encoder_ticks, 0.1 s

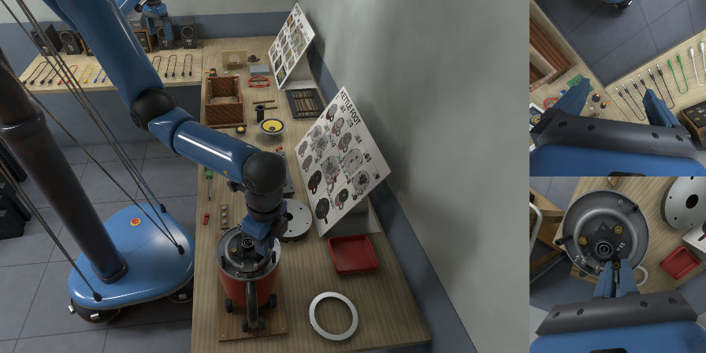R joints 85 29 70 0 -99 -6, 125 -740 219, 0 0 -100, 98 20 0, 13. L joints 12 18 97 0 -114 -3, 520 309 270, 0 0 -100, -16 99 0, 94. Torso joints 827. Base. Camera -160 -1034 841, 49 51 -70, 72 -70 0
3017,2375,2845,2049,924,1974,13,2184,2250,3147,2048,747,2016,94,827,0,0,2048

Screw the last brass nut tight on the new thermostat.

3014,2372,2855,2049,916,1676,13,2184,2250,3147,2048,747,2016,94,827,0,0,2048
